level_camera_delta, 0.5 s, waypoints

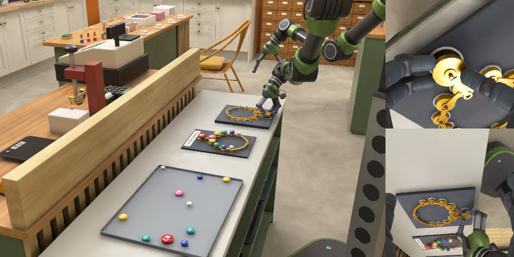R 392 616 2106, -8 97 -25, 95 0 -32, 126, tips 0 -75 146, 12 74 147, -12 74 147. L 351 756 1858, -13 99 -8, -83 -15 -54, 25, tips 0 20 128, 12 -22 131, -12 -22 131. Base. Camera 1608, 0 41 91, 100 0 0

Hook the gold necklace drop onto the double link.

R500500500 L500502501500500500485t500494497i500505498m500504499 B500500500
